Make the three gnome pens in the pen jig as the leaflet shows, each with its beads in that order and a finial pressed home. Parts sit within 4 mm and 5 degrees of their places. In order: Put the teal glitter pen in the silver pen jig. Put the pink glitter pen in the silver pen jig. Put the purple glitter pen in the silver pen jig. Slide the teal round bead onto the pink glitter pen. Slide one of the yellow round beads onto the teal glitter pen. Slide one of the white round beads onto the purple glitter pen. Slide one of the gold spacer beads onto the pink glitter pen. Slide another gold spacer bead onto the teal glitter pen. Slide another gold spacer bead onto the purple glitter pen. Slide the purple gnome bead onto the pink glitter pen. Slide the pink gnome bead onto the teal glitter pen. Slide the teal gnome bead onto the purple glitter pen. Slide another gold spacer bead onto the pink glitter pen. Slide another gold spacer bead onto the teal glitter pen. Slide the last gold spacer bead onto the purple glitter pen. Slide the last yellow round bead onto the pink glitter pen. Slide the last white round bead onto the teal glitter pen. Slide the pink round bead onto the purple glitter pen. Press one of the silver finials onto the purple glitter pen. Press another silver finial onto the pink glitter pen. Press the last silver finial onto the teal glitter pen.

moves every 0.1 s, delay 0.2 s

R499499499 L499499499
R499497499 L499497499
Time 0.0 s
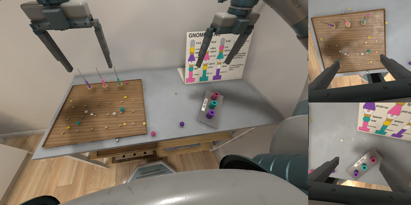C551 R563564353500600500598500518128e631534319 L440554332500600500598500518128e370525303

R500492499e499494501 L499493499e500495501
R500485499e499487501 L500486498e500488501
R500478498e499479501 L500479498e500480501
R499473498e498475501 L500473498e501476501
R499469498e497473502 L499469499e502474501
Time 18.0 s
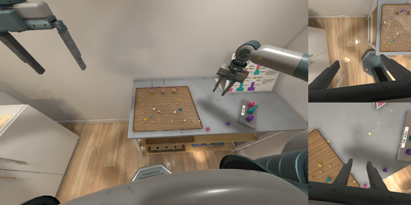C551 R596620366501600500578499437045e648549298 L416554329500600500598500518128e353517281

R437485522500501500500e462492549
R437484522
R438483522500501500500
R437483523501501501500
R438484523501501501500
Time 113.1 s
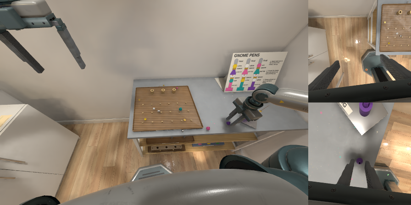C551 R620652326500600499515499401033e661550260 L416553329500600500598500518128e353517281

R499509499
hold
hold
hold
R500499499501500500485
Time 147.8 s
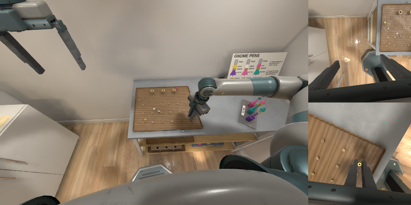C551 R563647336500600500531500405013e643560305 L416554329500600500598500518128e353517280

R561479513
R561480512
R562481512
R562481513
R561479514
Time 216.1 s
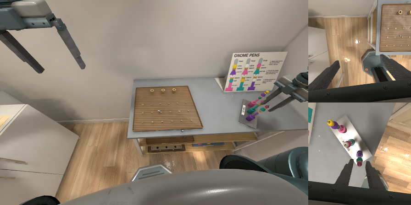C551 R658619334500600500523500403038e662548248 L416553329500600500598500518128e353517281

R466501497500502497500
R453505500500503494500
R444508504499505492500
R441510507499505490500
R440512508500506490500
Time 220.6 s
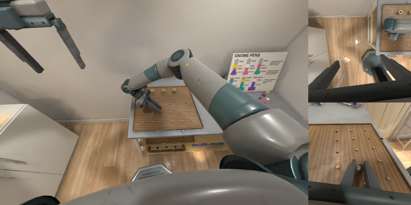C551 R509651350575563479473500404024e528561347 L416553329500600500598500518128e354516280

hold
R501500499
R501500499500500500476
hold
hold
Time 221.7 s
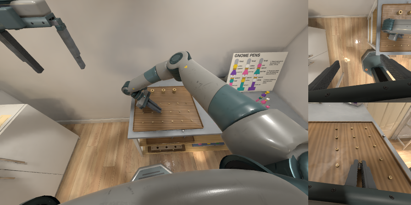C551 R509652350575563480474500404012e528561347 L416553329500600500598500518128e354516280

R501488498500500500500
hold
hold
hold
R509498498501500502500
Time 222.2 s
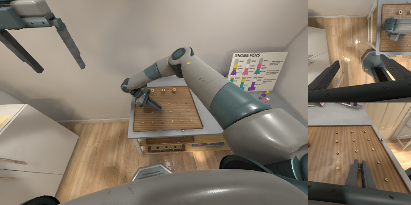C551 R509648350575563480474500404012e529558347 L416553329500600500598500518128e354516280

R518496497501500505500
R534493496503500510500
R546491494503501514500
R556488493504501516500
R560485492504501516500
R561484493504501517500e595470491
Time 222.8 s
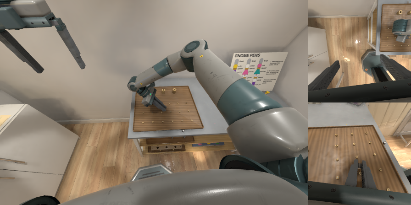C551 R522645348566573483474501403012e553548351 L416553329500600500598500518128e354516280

R561484493504501517500
R560485492504501517500
R559486492504501517500
R558484492504501516500
R559483493504500516500e595492443
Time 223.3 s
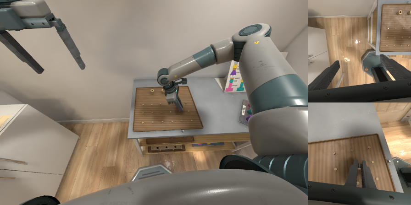C551 R549639345544589488473500404012e598537342 L416554329500600500598500518128e353517280

R559483493504500516500e591497433
R560485492505500516500e586505423
R559485492505501516500
R559484492505501516500
R558483493504501517500
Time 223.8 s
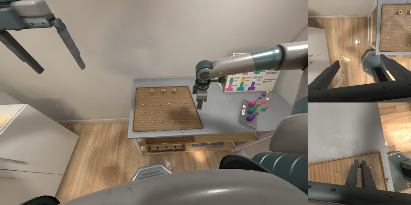C551 R575632343519598495473500404012e640537309 L416553329500600500598500518128e353516280

R558482494504501516500
R557482493504500516500
R557483493505500516500
R557482492505500516500
R558481492505501516500e507532442
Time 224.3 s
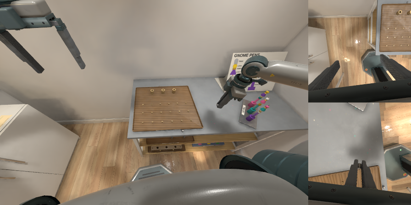C551 R601624340492600501472499404012e660552268 L416553329500600500598500518128e353516281

R557481492505501516500e503529451
R556482492505500516500e500524463
R556482492505500516500e499518474
R557481492504500516500e498515484
R558480491504501516500
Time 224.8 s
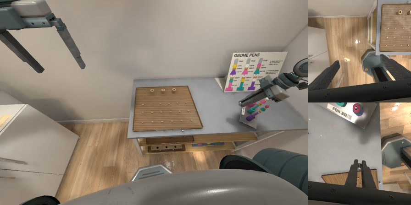C551 R628616337465593510471499404012e661565246 L416553330500600500598500518128e353517281

R557480492504501516500
R553485493504500514500
R545491495504500512500
R530502498502500507500e500497513
R515512499501500503500
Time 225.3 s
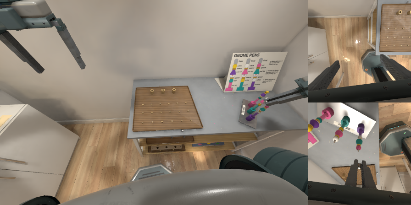C551 R654609334443580516471499404012e661566245 L416553330500600500598500518128e353517281

R504511500
hold
R499500499
hold
hold
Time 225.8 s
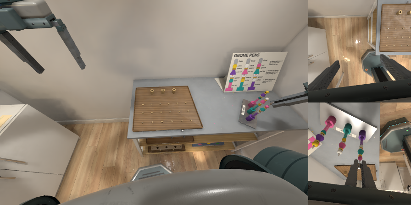C551 R659613333439577517471499404012e661567246 L416553329500600500598500518128e353517281

hold
hold
R498498499
R497498499
hold
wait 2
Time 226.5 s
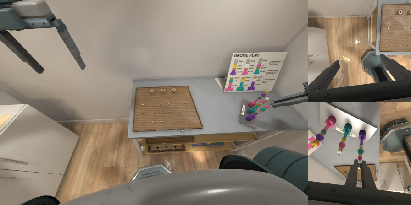C551 R659612334439577517471499404012e661567246 L416553330500600500598500518128e353517281

R499500498
R500501498
R500502498
R500503499
R499504499
R499505499
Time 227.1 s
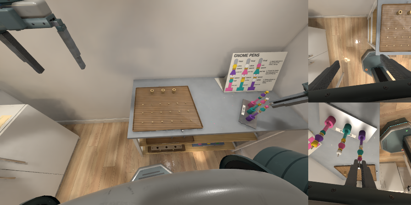C551 R659614333439577517471499404012e661567246 L416553330500600500598500518128e353517281

R499506499
R499506499
R500505499
R500504499
hold
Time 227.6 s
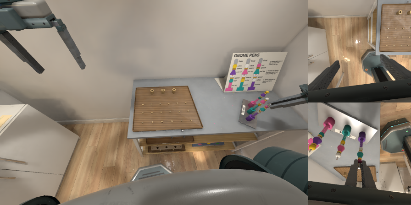C551 R659616334439577517471499404012e661567246 L416553330500600500598500518128e353517281

R500503499
R500499499
R500495499
R499490499
R499487499
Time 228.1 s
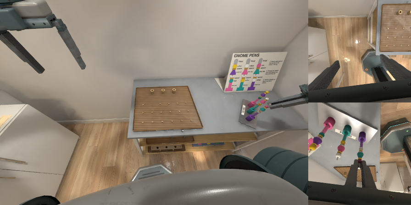C551 R659616334439577517471499404012e661567247 L416553330500600500598500518128e353517281

R498489498
hold
hold
R499498499500500501500
hold
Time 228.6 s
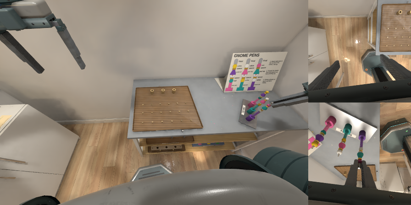C551 R659613334439577517471499404012e661566246 L416553329500600500598500518128e353517281

hold
R498502499
R498505498
R498507498
R498507497
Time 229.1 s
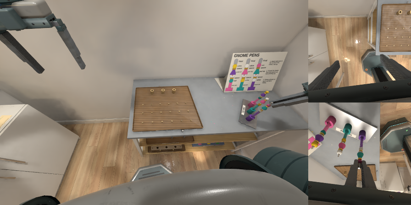C551 R659614334439577517471499404012e661566246 L416553329500600500598500518128e353517281

hold
R498501498500500500527
hold
hold
hold
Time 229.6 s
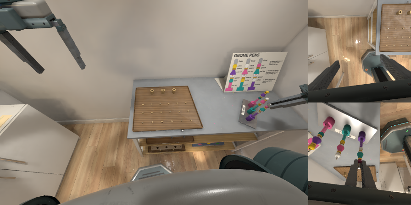C551 R659616333439577518471499404012e661567246 L416553329500600500598500518128e353517281

hold
hold
hold
hold
R498499499
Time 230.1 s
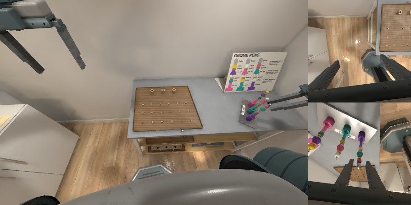C551 R659616333439577517471499404039e661567246 L416553329500600500598500518128e353517281

R492497501e499504500
R482495503
R466495504501496499500
R453497503502491497500
R448503497503486496500e500502499
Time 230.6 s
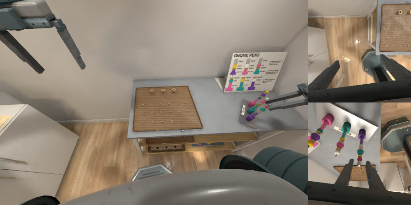C551 R653615335439577517472499404039e661568245 L416553330500600500598500518128e353517281

R450509492504482496500e499505498
R454512488505480496500
R457513487505479495500
R458513486505479495500
R457513487505479495486e500498508
